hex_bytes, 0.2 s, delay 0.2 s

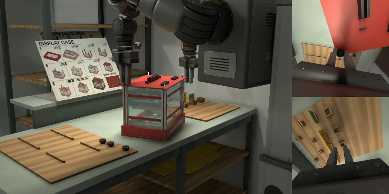R 226 308 1756, 0 100 0, 62 0 -78, 20. L -80 229 1306, 0 100 0, 67 0 -74, 23. Base. Camera 454, 0 22 98, 100 0 0

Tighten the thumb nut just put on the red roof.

800800800800800800D0D7FC8048007FE8017F7AAE800800800
